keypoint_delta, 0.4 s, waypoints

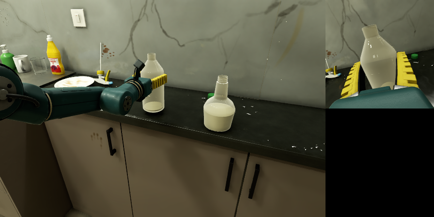R -43 246 730, 38 0 92, 92 0 -38, 78. Camera 391, -1 46 89, 100 2 0

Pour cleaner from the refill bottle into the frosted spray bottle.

R501512500509500496491501503
